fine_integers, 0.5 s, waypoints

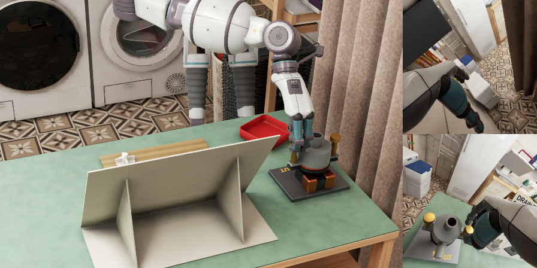R 879 45 143, -1 1 -100, 100 4 -1, 24, tips 23 36 153, 34 79 154, 9 80 154. L 572 775 199, 0 0 -100, -100 0 0, 119, tips 21 13 152, 30 -130 154, 6 -130 154. Camera 2231 -368 1035, -84 11 -53, 12 99 2
87928,4492,14349,-21676,-22586,-37,2354,2286,3557,15254,3392,7922,15389,888,7979,15414,57220,77535,19905,22214,-22213,-13,11900,2136,1348,15195,2995,-12956,15361,581,-13007,15449

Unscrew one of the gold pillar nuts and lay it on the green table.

87974,4667,14006,-29603,-10631,24,1980,2172,3815,15361,3388,7674,15501,889,7648,15515,57207,77572,19900,22211,-22213,-2,11900,2136,1347,15195,2995,-12955,15362,581,-13006,15449
